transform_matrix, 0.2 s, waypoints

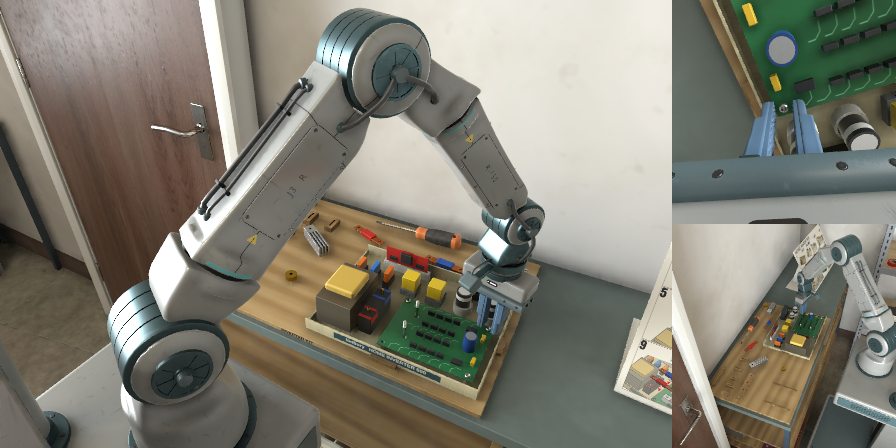R 499 -252 49, 0 0 -100, 17 99 0, 16. Base. Camera -158 -390 702, 67 47 -57, 56 -83 -2
matrix: -0.986 0.169 -0.004 0.499 0.169 0.986 0.000 -0.252 0.004 0.000 -1.000 0.049; gripper: 0.016
base: 0.000 0.000 0.000

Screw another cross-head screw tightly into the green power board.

matrix: -0.699 -0.715 -0.001 0.499 -0.715 0.699 0.005 -0.252 -0.003 0.004 -1.000 0.049
